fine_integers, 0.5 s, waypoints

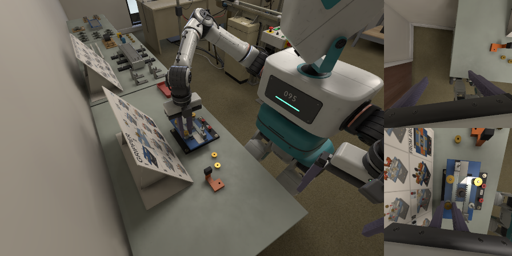R 470 -187 94, 0 0 -100, -100 9 0, 23. L 346 293 207, 0 0 -100, 23 -97 0, 128. Base. Camera 684 266 651, -32 -60 -73, -85 52 -5
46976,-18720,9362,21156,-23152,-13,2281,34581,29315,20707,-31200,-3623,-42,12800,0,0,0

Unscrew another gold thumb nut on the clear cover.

46975,-18720,9361,29895,-9573,0,0,34589,29303,20710,-31199,-3624,-41,12800,-13,-2,1
